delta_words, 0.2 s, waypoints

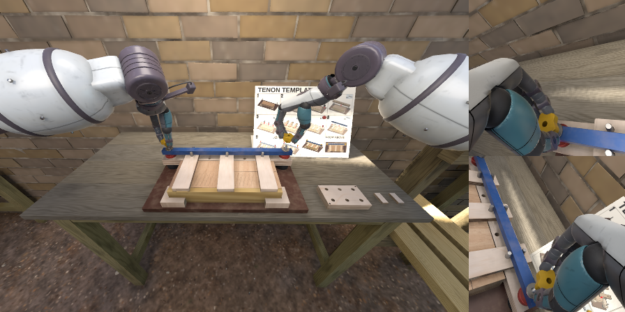R 187 267 474, 0 100 0, -68 0 74, 26, tips 22 33 153, 30 79 154, 6 79 154. L -239 286 480, 0 100 0, 55 0 -83, 24, tips 22 -35 153, 30 -79 154, 6 -79 155. Camera 425, 0 60 80, 100 0 0

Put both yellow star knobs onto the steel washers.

R right 0 close 15t500511498i500494499m500494497 L down 2 close 15t501485496i499509497m500505499
